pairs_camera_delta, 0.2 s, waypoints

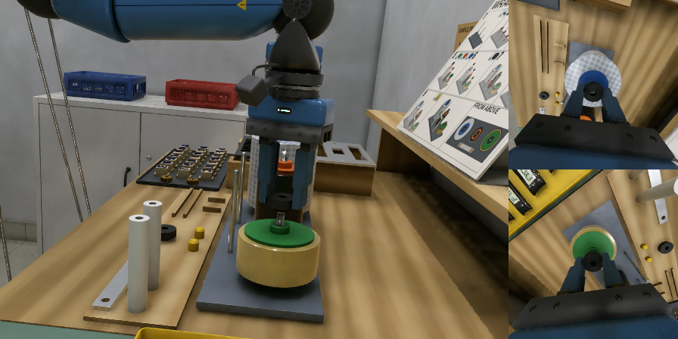R 36 31 602, -8 97 24, -91 -17 38, 33. L 60 -96 856, -8 97 24, 100 9 -2, 34. Base. Camera 303, 8 -97 -24

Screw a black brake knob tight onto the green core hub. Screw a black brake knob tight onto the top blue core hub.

R: position x=+0 y=-1 z=+0 rotation rx=-0.2 ry=-0.1 rz=+0.2 grip=-33 | L: rotation rx=-2.9 ry=+34.3 rz=+8.5 grip=-6 | base forward=+0 left=+0 turn_left=+0.0
